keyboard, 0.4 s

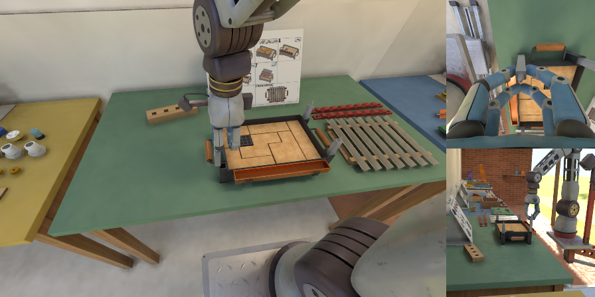R 3 327 296, -1 100 0, -14 0 99, 10, tips 18 -12 146, 18 14 146, -18 5 145, -18 -5 146. Base. Camera 503, 0 76 65, 100 0 0

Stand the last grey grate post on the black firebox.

> d12 f7 w1 x10 thumb 0 1 -1
